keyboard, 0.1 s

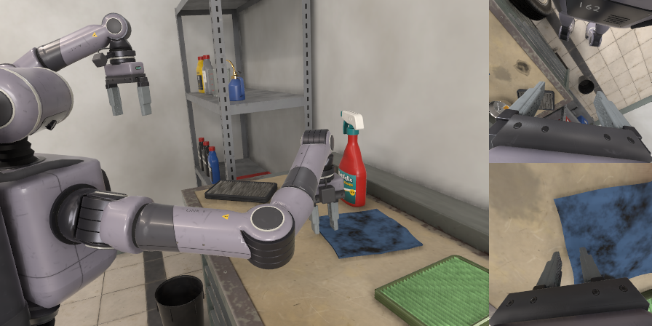R 167 390 725, 7 100 0, 99 -7 14, 36. L -312 96 887, 0 100 0, -89 0 45, 94. Camera 421, -2 29 96, 100 8 0

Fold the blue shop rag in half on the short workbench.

R> f2 w1
